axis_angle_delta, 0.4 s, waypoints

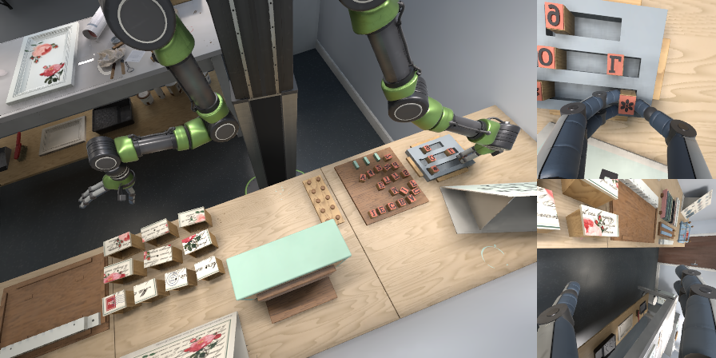R 218 -594 1083, 26 -72 -65, 22 -61 76, 126, tips 0 -75 146, 12 74 147, -12 74 147. L 204 767 902, -16 -4 -99, -21 98 0, 17, tips 0 18 145, 12 -16 147, -12 -17 146. Base. Camera 611 -22 1799, -46 -2 -89, 15 98 -10

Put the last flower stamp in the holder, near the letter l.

right position: 0.0 0.0 0.0; rotation: 1.00 0.04 0.02 0.1; index: 0.0 0.0 0.0; middle: 0.0 0.0 0.0
left position: 0.1 0.0 -0.3; rotation: 0.09 -1.00 -0.02 1.9; gripper: 0.3; thumb: 0.0 -0.8 -0.3; index: 0.0 0.7 -0.2; middle: 0.0 0.7 -0.2
